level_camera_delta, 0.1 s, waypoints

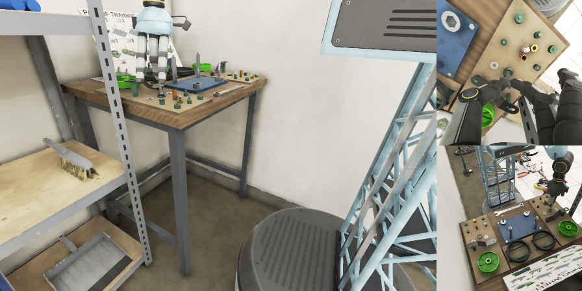R -182 128 692, 0 100 -6, 3 -6 -100, 3, tips 0 -15 175, 30 104 172, 0 12 178, -30 103 173. Base. Camera 1012, 2 49 87, 100 -3 0

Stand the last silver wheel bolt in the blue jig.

R508480509500500500497t500512494i500495503m500477489r500505497
